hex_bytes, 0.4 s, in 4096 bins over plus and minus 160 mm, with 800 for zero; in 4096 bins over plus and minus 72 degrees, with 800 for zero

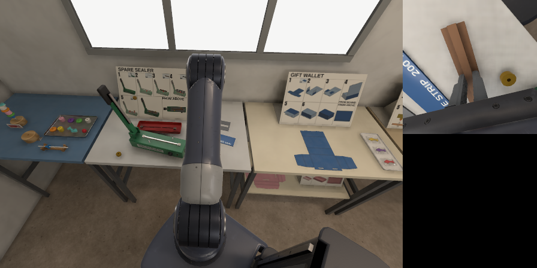R 19 785 561, 0 100 0, -59 0 -81, 13. Base. Camera 1551, 0 77 64, 100 0 0

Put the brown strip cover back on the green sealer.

8058056F4800800800F1A800800800
